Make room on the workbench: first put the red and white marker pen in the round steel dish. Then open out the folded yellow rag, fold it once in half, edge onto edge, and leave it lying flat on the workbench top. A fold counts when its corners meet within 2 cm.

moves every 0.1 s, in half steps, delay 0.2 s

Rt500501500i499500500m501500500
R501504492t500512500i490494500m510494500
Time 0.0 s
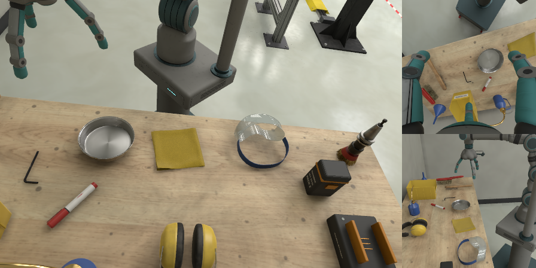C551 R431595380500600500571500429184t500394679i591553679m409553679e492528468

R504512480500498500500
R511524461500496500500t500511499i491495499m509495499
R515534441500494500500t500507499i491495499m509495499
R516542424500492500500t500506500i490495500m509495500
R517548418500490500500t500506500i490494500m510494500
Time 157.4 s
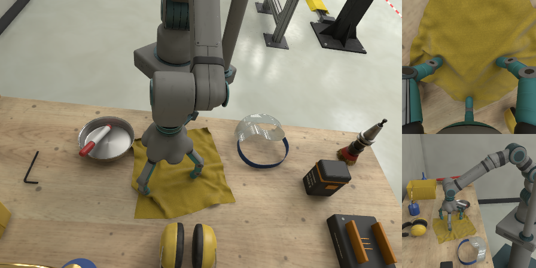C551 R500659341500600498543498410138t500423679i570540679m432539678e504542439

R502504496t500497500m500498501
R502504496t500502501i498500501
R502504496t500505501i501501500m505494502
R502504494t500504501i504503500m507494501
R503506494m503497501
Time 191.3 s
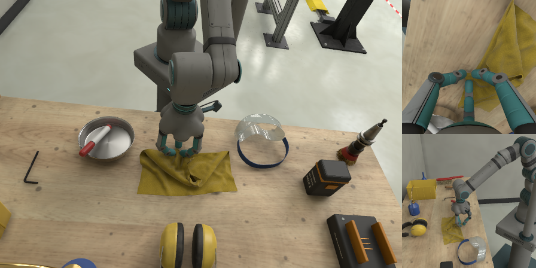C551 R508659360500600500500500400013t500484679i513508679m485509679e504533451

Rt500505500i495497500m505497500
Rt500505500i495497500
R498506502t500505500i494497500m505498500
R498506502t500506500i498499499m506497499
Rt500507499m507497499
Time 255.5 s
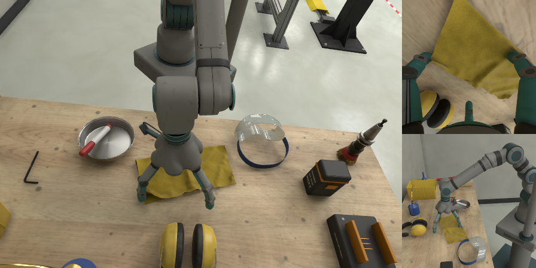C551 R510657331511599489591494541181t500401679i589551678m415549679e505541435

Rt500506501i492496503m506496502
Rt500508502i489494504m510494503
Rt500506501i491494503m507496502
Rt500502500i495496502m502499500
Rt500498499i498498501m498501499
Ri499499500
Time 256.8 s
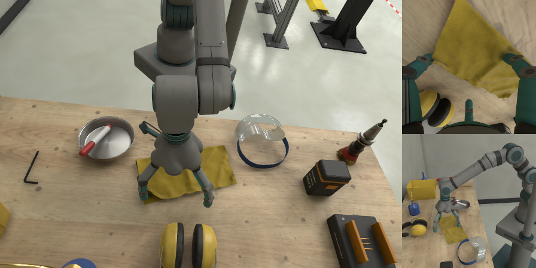C551 R509654330511599489591494542167t500407679i582548680m420546680e504541435

R489464485
R493446491
R498426496i501500500
R500426500
R500442500
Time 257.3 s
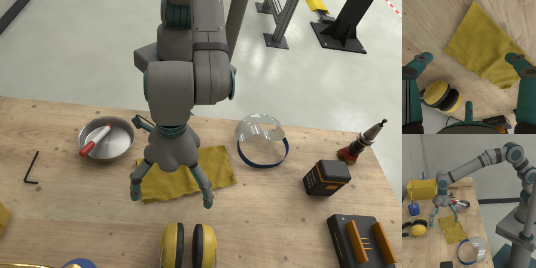C551 R507642327511599489591494541177t500401679i585549679m415549679e503539436

R500466500
R500486500
hold
hold
R506506505502498502500t500506500i495497500m505497500
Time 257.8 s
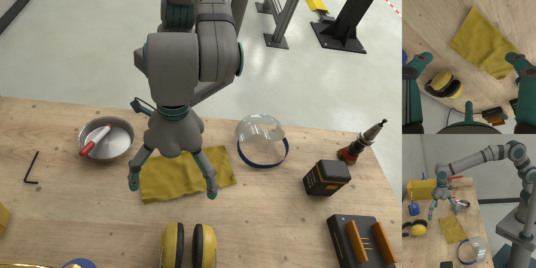C551 R507633327511599489591494541178t500401679i586549679m415549679e503538438

R513512513504496504500t500512500i489494500m510494500
R522522522508494503500t500511500m510494500
R529528530510490505500t500508500i490494500m510495500
R537538537513488507500t500505500i490494500m510494500
R544544543515486507500t500504500i490494500m510494500
R546546544515484507500t500505500i496498500m504498500
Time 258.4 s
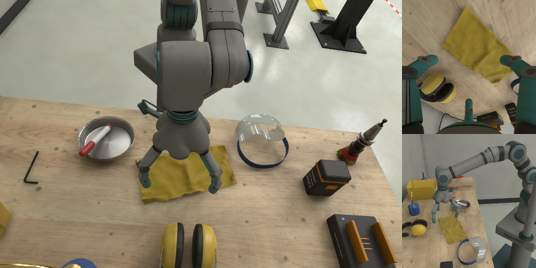C551 R512638332508600496588495547150t500414679i573542679m427542679e506539438

R544544543515486507500t500507500i497498500m503498500
R537540535513488507500i499500500m501500500
R526536526510490505500t500503500i490494500m510494500
R515530515t500501500i499499500m501499500
R506524505t500503500i495497500m504497500
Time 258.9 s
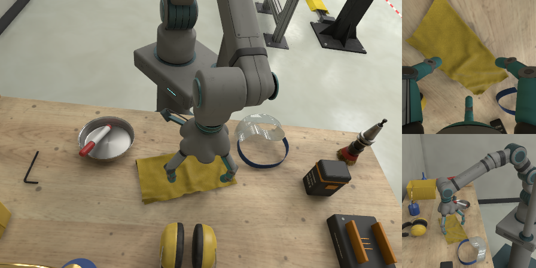C551 R523651344500600510582494557131t500423679i564537679m436537679e511541436

R500514502i504502500m496502500
hold
Ri503502500
hold
hold
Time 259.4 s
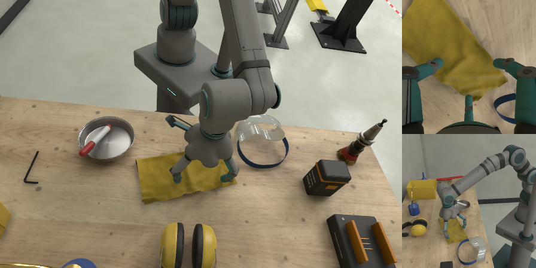C551 R524655345500599511581494558129t500426679i564537679m436537679e512542435

R500504500
R500508500
R500510500
R500508500
R500508500
R500508500
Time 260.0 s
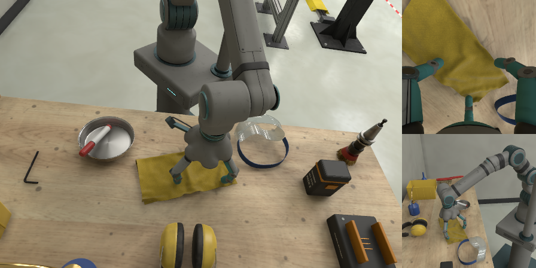C551 R524657345500599511581494558129t500426679i564537679m435537679e512542434

R500508500
R500510500
R500500500
Rt500499500
Rt500499499
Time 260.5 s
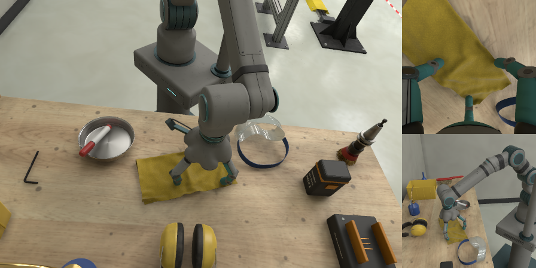C551 R524658345500599510582494558129t500426679i564537679m436537679e512543434

hold
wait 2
Rt500497501i502501500m498502500
R502500502m497502500
R504502504i502501500
R504504504t500495500i503502500m496502500
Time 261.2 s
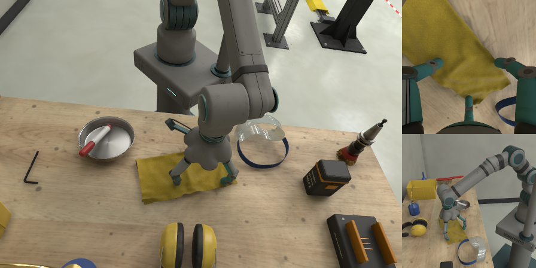C551 R524658345500599510582494558132t500423679i565538679m434538679e512543434

R504504504t500497500m498501500
R506504505t500493500i505503500m494503500
R506504505502502498500t500496500i502501500m496502500
R506504503t500492499i505503500m492505499
R504504504t500495499i502501500m495504499
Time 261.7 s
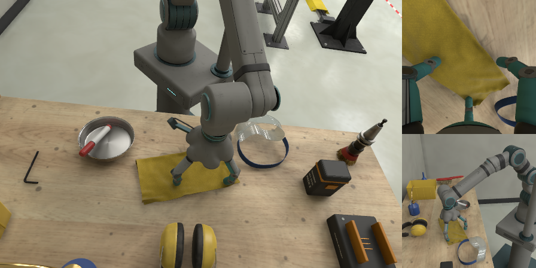C551 R526658346500600510582494557143t500417679i570540679m430540679e513542435

R504504506502500500500t500491499i505503500m491506499
R506504505t500495499i501501500m494505499
R506504503t500490499i505503500m489508499
R506504503t500494499i502501500m493506499
R506504505502502500500t500489499i506503500m489509499
